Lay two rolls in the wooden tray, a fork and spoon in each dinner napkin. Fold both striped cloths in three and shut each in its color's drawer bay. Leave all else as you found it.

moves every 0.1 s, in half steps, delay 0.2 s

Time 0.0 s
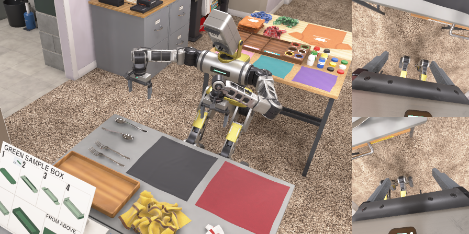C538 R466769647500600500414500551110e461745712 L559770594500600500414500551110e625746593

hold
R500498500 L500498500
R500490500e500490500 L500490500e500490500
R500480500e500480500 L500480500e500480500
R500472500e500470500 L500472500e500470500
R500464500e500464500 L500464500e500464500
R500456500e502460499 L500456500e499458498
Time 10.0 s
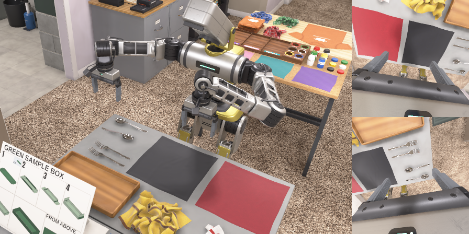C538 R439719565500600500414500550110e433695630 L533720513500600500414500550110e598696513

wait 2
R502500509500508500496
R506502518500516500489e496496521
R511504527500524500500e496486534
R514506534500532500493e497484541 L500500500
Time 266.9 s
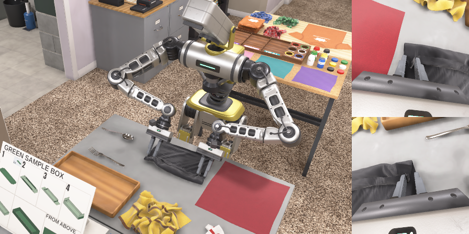C538 R487786550467577445412495547022e444726613 L543786522467577445412496547027e626729524

R518460545503502498500 L525458539504500499500e509484498
R520468545514502492500 L525466541514498492500e503486495
R520478538524500486500 L523478538523500484500e495482491
R514486530528500483500 L515486532528500483500
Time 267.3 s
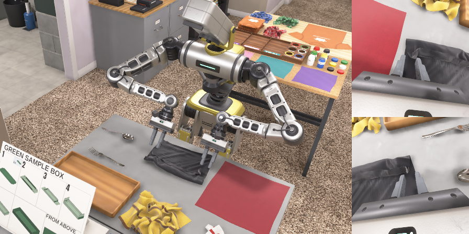C538 R491778559469580449412496547026e442723614 L548778530469580449411496546027e628726523

R513490526528500483505 L512490528528500483500
R513492523528500483500 L511494527529500482500
R511494524529500482497 L511496527529500482500
R511498527529500482500 L514498530528500483500
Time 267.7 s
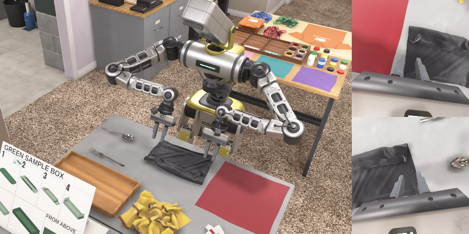C538 R494775565480592467411497546031e440720615 L551776536480592467411497546027e626723521

R514504530528500483500 L514502534528500483500
R519518536528500483500 L515518542528500483500
R520530538528500483500 L515532544528500483500
R515532532523500487500 L513534538523500487500
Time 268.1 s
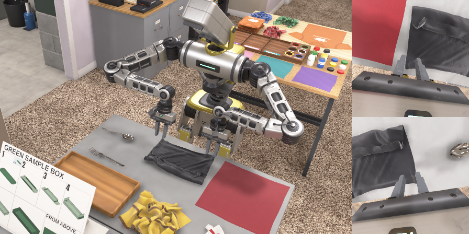C538 R497777572493599488411499546028e440719616 L554777544493599487411499546027e624723520

R510528523515500490500 L508526527515500490500
R506516513 L504514515
hold
hold
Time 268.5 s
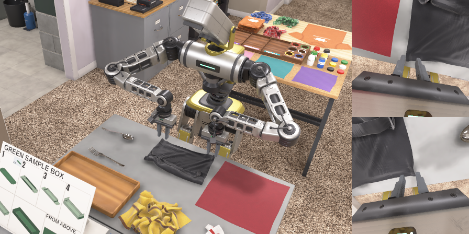C538 R500782577500600500411500546028e440722617 L556782550500600500411500545027e622726521

hold
R500504500 L502504499
R500510500 L502510499
R498516501 L500516497e503500500
R500520503 L500518497e503500500
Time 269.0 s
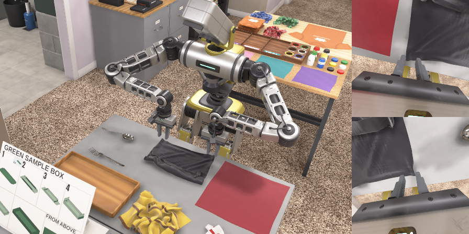C538 R500783577500600500411500546028e440722618 L556783550500600499411500546027e622727521

R500522503 L500520497e504502502
R500520500 L502522499
R500516500 L500516500
R500512500 L501512502
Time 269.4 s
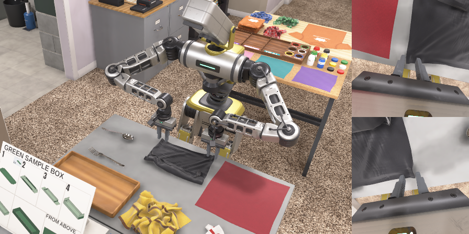C538 R500787578500600500411500546028e440724618 L557787550500600499411500545027e623727522

hold
hold
hold
R500500500
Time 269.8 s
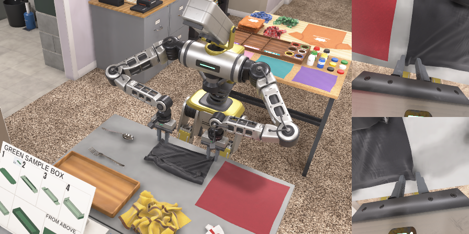C538 R500789577500600500411500546028e441725618 L557790550500600499411500545027e623728522

R500502500 L499500498
R500504500 L499504498
R500506500 L498506501
R500506500 L501506502
hold
L500506500
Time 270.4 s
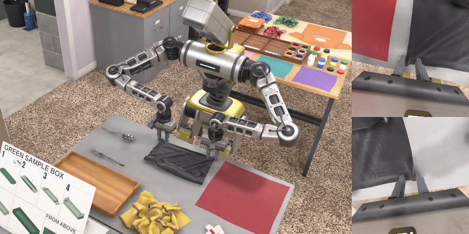C538 R500790577500600499411501546028e441725618 L556790550500600499411500545027e623728522

R500506500501500502495 L500506500502500499495
hold
hold
hold
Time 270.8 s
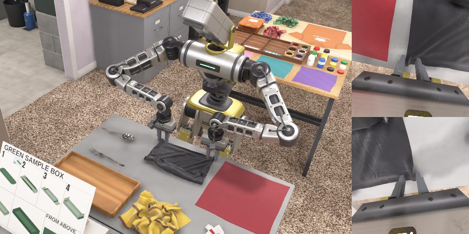C538 R500790577500600499411500546023e441725618 L556790550499600500411500546022e623728522

R500506500501500502494 L500506500499500498495
hold
hold
R498504501
